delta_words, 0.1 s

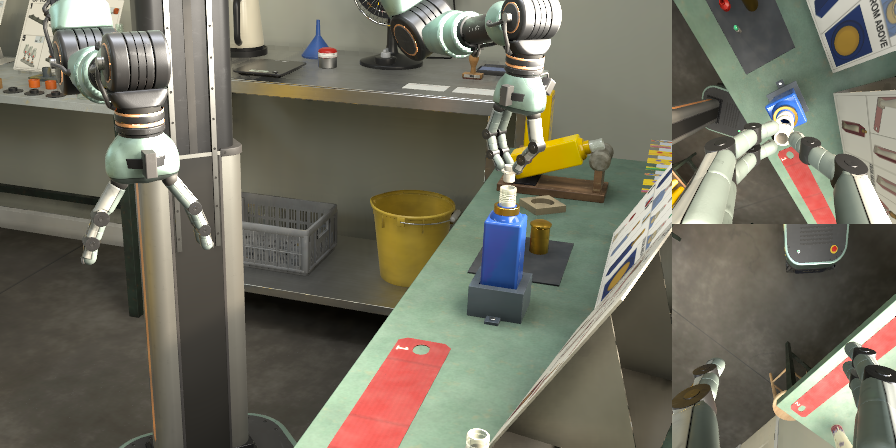R -237 436 1087, 0 100 0, 91 0 42, 126, tips 0 -75 146, 12 74 147, -12 74 147. L 288 426 1426, -4 100 5, 65 6 -76, 10, tips 0 13 145, 12 -14 147, -12 -14 147. Base. Camera 690, 0 35 94, 100 -1 0

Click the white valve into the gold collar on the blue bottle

R right 0 L right 0 close 10t500495498i500506498m500504498 B500500500
